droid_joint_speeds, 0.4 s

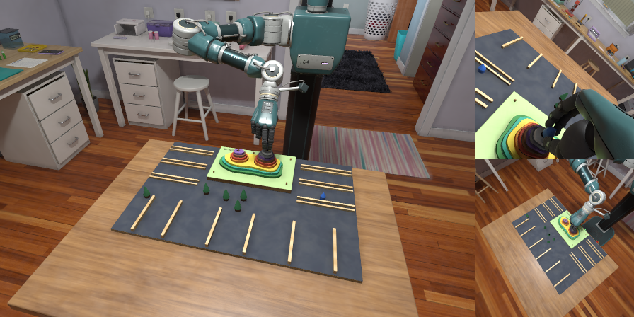R joints 97 51 -110 132 41 -74 91, 479 -106 123, 7 -2 -100, 100 0 7, 8, tips 15 33 124, 24 58 125, 7 55 126, -10 42 56, -22 42 51. Torso joints 618. Camera 1282 -31 667, -78 -17 -60, -21 98 0

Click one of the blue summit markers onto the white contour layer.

[-0.01, 0.01, 0.00, -0.01, -0.01, 0.01, -0.01, 1.00, -0.002, -0.002, 0.002, 0.000, 0.000, 0.000, 0.000, 0.000, 0.000, 0.000, 0.000, 0.000, 0.000, 0.000, 0.000, 0.000]
